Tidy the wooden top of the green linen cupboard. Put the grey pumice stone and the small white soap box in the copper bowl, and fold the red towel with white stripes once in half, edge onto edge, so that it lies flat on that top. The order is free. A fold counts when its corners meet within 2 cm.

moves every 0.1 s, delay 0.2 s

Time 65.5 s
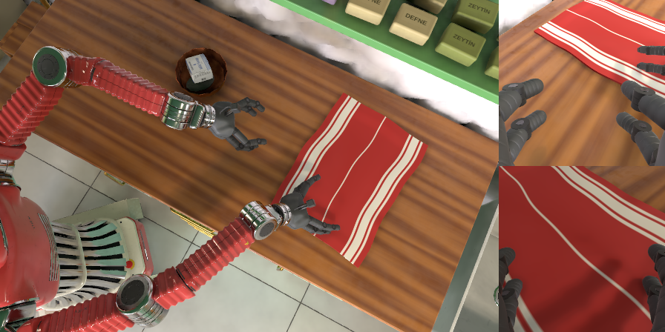C576 R548784295577559525532499405126t518426647i518574647m482574647r482426647e435751233 L503761345581559504505500400076t519546647i518454647m482454647r482546646e379732374

R499498500
hold
R500499500
hold
hold
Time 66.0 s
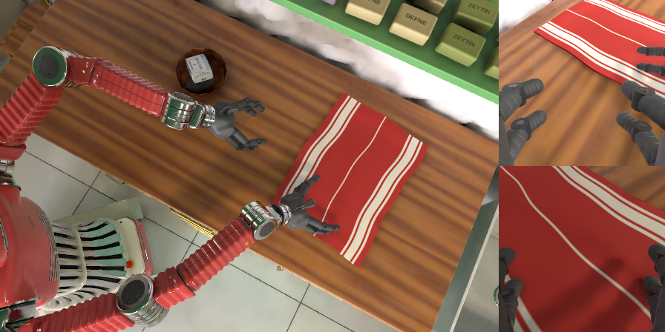C576 R548784295577559525532499405126t518426647i518574647m482574646r482426647e435751234 L503761345580559504505500400076t519546647i518454647m482454647r482546646e379732374

hold
R498499498500499500500
R496500492500496500500
R494501485500492500500
R492502478500489500500
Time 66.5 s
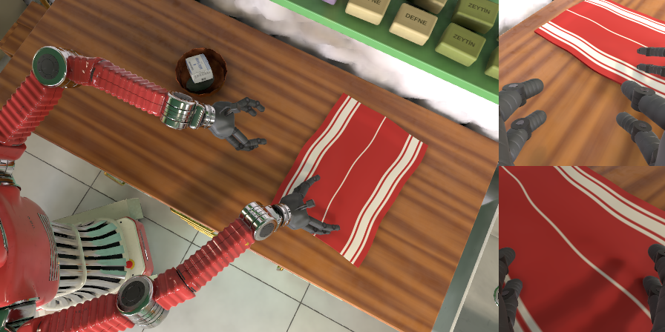C576 R547784295577559527533499406126t518426647i518574647m482574647r482426647e435751233 L503761345581559504505500400076t519546647i518454647m482454647r482546646e379732374

R490502474500487500500
R489502471500486500500
R489503471500485501500
R489503471500485501500
R490503471500486501500r500502501
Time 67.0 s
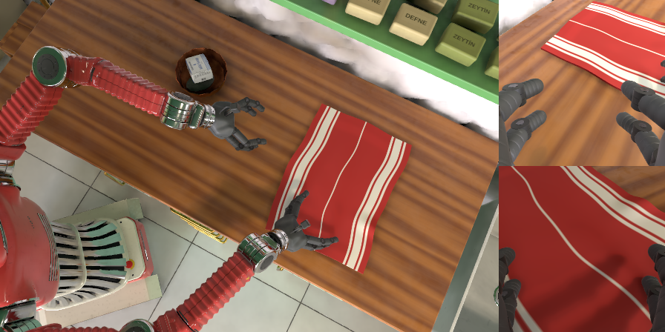C576 R542784283570558542553499415126t518426647i518574647m482573647r482425646e438746209 L503761345581559504505500400076t519546647i518454647m482454647r482546646e379732374

R491503473500487501500m500502499
R493503478500489501500
R495503484499492501500
R496503489499495501500r500502501
Rm500502500
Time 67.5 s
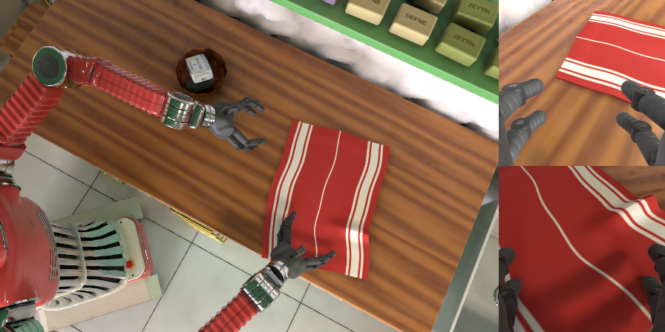C576 R537784271558558557571499429126t518426647i518574647m482574647r482425646e438752190 L503761345581559504505500400076t519546647i518454647m482454647r482546646e379732374

hold
R500503498
hold
R500500497t500502500i500498500m500498500r500503500 L502499497t500502500i500498500m500497500r500503500
R498489496t500506500i500494500m500494500r500506500 L510502491t500506500i500494500m500494500r500506500
R495477495t500509500i500491500m500491500r500509500 L519505482500500499500t500509500i500491500m500491500r500509500
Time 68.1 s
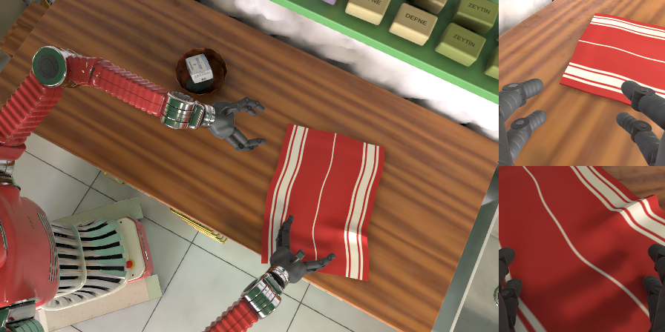C576 R537784270556558559573499432126t518426647i518574647m482574647r482426647e437753188 L503761345581559504505500400076t519546647i518454647m482454647r482546646e379732374

R490466493499499499500t500510500i500490500m500489500r500510500 L527508473t500510500i500489500m500489500r500511500
R485466491497497496500t500509500i500490500m500490500r500510500 L532509467500499498500t500511500i500489500m500489500r500511500
R479476488491492490500t500507500i500490500m500490500r500510500e488482478 L534509465t500511500i500489500m500489500r500511500
R472485487485488485500t500505500i500490500m500490500r500510500e486484472 L534509466501499498500t500510500i500489500m500489500r500511500
R466490486483486484500t500505500i500489500m500490500r500510500e484490468 L531511473t500510500i500489500m500489500r500511500
